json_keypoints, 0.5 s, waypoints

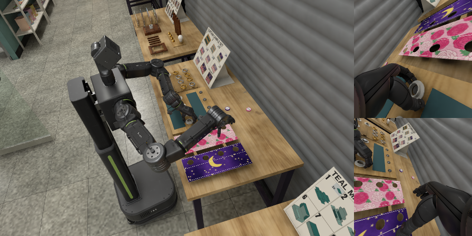R 469 -422 197, 0 0 -100, 82 57 0, 81, tips 13 -10 103, 18 89 104, 3 89 105, -11 90 102, -24 88 86. L 415 -125 14, 2 -2 -100, -79 61 -3, 42, tips 12 -10 105, 20 -64 106, 5 -64 106, -8 -33 55, -18 -33 50. Base. Camera 46 -1091 1065, 21 69 -70, 91 -40 -13
{"right": {"points": [469.5, -421.9, 317.1, 428.0, -450.1, 197.1, 510.9, -393.2, 197.1], "thumb": [12.6, -10.3, 103.3], "index": [17.7, 89.0, 104.3], "middle": [3.3, 89.5, 105.3], "ring": [-10.5, 89.9, 102.2], "little": [-23.7, 87.8, 85.8]}, "left": {"points": [412.2, -122.7, 133.5, 390.2, -105.9, 12.7, 439.3, -143.4, 14.4], "thumb": [12.5, -9.7, 104.8], "index": [20.0, -64.2, 105.6], "middle": [5.1, -64.1, 105.8], "ring": [-8.3, -33.5, 54.8], "little": [-18.2, -32.6, 49.6]}, "base": [0.0, 0.0, 0.000]}

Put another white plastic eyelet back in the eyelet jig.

{"left": {"points": [412.1, -122.7, 133.5, 388.3, -104.6, 12.6, 441.1, -144.9, 14.4], "thumb": [12.5, -7.0, 104.8], "index": [20.1, -66.7, 105.6], "middle": [5.1, -66.9, 106.0], "little": [-18.1, -32.6, 49.7]}}
